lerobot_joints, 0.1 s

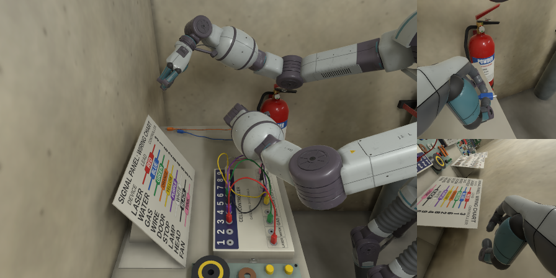R joints 74 31 -27 77 77 -71 -69, 911 -211 332, 57 10 -82, 12 97 21, 8, tips 24 38 133, 26 79 135, 9 55 93. L joints 84 7 -91 78 112 -59 -27, 511 -279 46, -48 3 -88, 7 100 0, 0, tips 25 -43 133, 28 -72 135, 9 -55 80. Torso joints 529. Base. Camera 703 747 761, 5 -83 -56, -100 -4 -3
{"right_j1.pos": 74.1, "right_j2.pos": 31.1, "right_j3.pos": -26.9, "right_j4.pos": 76.8, "right_j5.pos": 77.3, "right_j6.pos": -70.8, "right_j7.pos": -69.5, "right_grip.pos": 7, "right_thumb_x.pos": 24.1, "right_thumb_y.pos": 37.8, "right_thumb_z.pos": 133.1, "right_index_x.pos": 26.1, "right_index_y.pos": 78.6, "right_index_z.pos": 135.5, "right_middle_x.pos": 8.8, "right_middle_y.pos": 54.7, "right_middle_z.pos": 93.2, "left_j1.pos": 83.7, "left_j2.pos": 6.9, "left_j3.pos": -91.1, "left_j4.pos": 77.7, "left_j5.pos": 112.1, "left_j6.pos": -59.1, "left_j7.pos": -26.7, "left_grip.pos": 0, "left_thumb_x.pos": 25.0, "left_thumb_y.pos": -42.7, "left_thumb_z.pos": 132.7, "left_index_x.pos": 27.8, "left_index_y.pos": -71.9, "left_index_z.pos": 135.0, "left_middle_x.pos": 8.9, "left_middle_y.pos": -54.6, "left_middle_z.pos": 80.3, "t1.pos": 529.2, "forward.pos": 0.0, "left.pos": 0.0, "turn_left.pos": 0.0}

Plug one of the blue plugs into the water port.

{"right_j1.pos": 69.9, "right_j2.pos": 32.4, "right_j3.pos": -26.2, "right_j4.pos": 81.2, "right_j5.pos": 74.7, "right_j6.pos": -66.2, "right_j7.pos": -68.1, "right_grip.pos": 7, "right_thumb_x.pos": 24.1, "right_thumb_y.pos": 37.3, "right_thumb_z.pos": 132.8, "right_index_x.pos": 25.5, "right_index_y.pos": 79.1, "right_index_z.pos": 135.6, "right_middle_x.pos": 8.8, "right_middle_y.pos": 54.7, "right_middle_z.pos": 93.4, "left_j1.pos": 84.7, "left_j2.pos": 10.5, "left_j3.pos": -91.3, "left_j4.pos": 82.3, "left_j5.pos": 110.6, "left_j6.pos": -59.7, "left_j7.pos": -28.0, "left_grip.pos": 0, "left_thumb_x.pos": 25.8, "left_thumb_y.pos": -55.5, "left_thumb_z.pos": 126.7, "left_index_x.pos": 29.8, "left_index_y.pos": -58.9, "left_index_z.pos": 128.0, "left_middle_x.pos": 8.9, "left_middle_y.pos": -55.6, "left_middle_z.pos": 78.6, "t1.pos": 529.5, "forward.pos": 0.0, "left.pos": -0.1, "turn_left.pos": 0.0}
